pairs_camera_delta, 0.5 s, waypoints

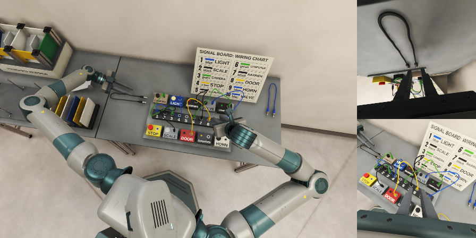R 187 0 946, -15 -24 96, 97 -24 9, 24. L -298 -171 1233, 81 33 49, 17 -92 35, 28. Base. Camera 1157, 0 -35 -94

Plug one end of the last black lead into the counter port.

R: position x=+0 y=+0 z=+0 | L: position x=+53 y=+17 z=+24 rotation rx=+0.1 ry=-0.4 rz=-0.4 | base forward=+0 left=+0 turn_left=+0.0
